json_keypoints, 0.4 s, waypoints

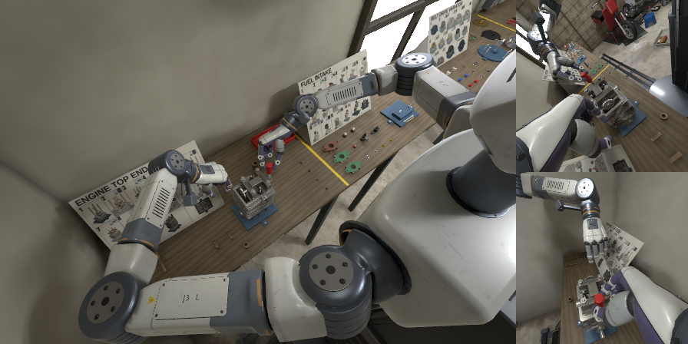R 454 42 251, -49 38 -79, 58 81 3, 7, tips 16 31 124, 15 62 125, 6 44 66, -10 42 59, -22 41 53. L 477 225 229, 0 0 -100, 13 99 0, 13, tips 16 -26 124, 21 -67 126, 6 -43 74, -9 -40 66, -22 -40 60. Base. Camera 88 344 950, 44 -31 -84, -58 -82 0
{"right": {"points": [511.9, -3.5, 345.3, 445.9, 31.5, 250.4, 461.4, 53.1, 251.3], "thumb": [16.4, 31.4, 124.0], "index": [15.3, 62.2, 125.5], "middle": [6.3, 43.9, 65.9], "ring": [-9.7, 41.6, 58.9], "little": [-21.5, 40.5, 53.5]}, "left": {"points": [477.7, 225.0, 349.1, 479.7, 242.0, 229.2, 475.3, 208.8, 229.1], "thumb": [15.6, -26.4, 124.4], "index": [20.8, -66.5, 125.5], "middle": [6.4, -43.1, 73.9], "ring": [-9.5, -39.8, 66.2], "little": [-21.7, -39.5, 59.7]}, "base": [0.0, 0.0, 0.000]}

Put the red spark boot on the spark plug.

{"right": {"points": [510.3, -2.5, 344.3, 446.3, 35.1, 249.5, 457.9, 51.3, 250.2], "thumb": [16.7, 35.4, 123.0], "index": [15.4, 57.7, 124.3], "middle": [6.7, 44.1, 67.3], "ring": [-9.7, 41.7, 60.3], "little": [-21.4, 40.5, 53.8]}, "left": {"points": [477.8, 225.0, 349.1, 479.8, 241.9, 229.2, 475.4, 208.9, 229.1], "thumb": [15.4, -25.6, 124.4], "index": [20.5, -65.9, 124.7], "middle": [6.4, -43.1, 73.8], "ring": [-9.5, -39.9, 66.2], "little": [-21.6, -39.5, 59.7]}}
